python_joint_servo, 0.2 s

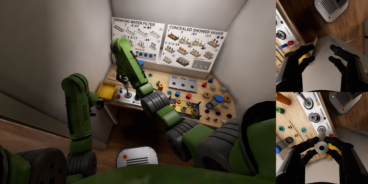R joints -24 22 42 50 118 151 7, 559 21 241, 0 0 -100, -70 71 0, 13, tips 19 -14 146, 18 14 145, -18 15 145, -18 -16 145. L joints 2 -41 76 82 107 163 61, 385 210 215, 0 0 -100, -72 69 0, 41, tips 19 29 147, 18 -28 146, -18 -28 147, -18 28 146. Torso joints 833. Base. Camera 100 -7 844, 51 -6 -86, -12 -99 0
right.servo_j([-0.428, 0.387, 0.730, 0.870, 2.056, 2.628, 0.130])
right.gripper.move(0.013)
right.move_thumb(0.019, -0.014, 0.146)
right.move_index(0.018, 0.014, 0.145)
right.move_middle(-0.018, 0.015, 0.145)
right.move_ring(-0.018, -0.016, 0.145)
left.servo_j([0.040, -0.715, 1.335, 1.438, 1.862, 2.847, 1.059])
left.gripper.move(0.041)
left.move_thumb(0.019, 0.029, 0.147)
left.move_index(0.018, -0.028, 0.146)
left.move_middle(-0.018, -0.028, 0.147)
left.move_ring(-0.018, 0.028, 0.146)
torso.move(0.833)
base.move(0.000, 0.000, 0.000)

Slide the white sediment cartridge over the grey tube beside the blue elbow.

right.servo_j([-0.426, 0.386, 0.712, 0.884, 2.070, 2.611, 0.143])
right.gripper.move(0.000)
right.move_thumb(0.018, -0.013, 0.145)
right.move_index(0.019, 0.010, 0.144)
right.move_middle(-0.017, 0.010, 0.144)
right.move_ring(-0.017, -0.009, 0.143)
left.move_index(0.018, -0.029, 0.146)
left.move_middle(-0.018, -0.029, 0.147)
left.move_ring(-0.018, 0.028, 0.147)
